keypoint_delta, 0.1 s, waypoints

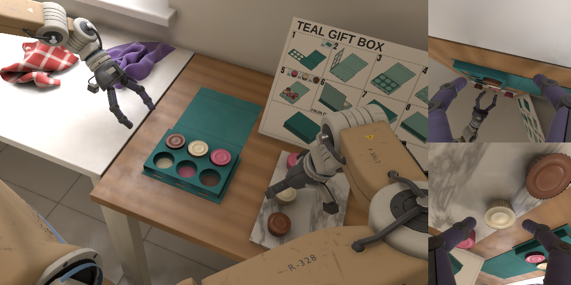R 206 658 436, -12 95 28, -93 0 -38, 64, tips 0 -41 146, 0 40 146. L -149 667 655, 62 63 -47, 37 29 88, 93, tips 0 55 146, 0 -55 147. Base. Camera 710, 5 76 65, 100 -6 0

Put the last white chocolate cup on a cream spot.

R499511501478500491522500508t500509499i500490499 L500500500501501504499498496t500501500i500500500 B500500500
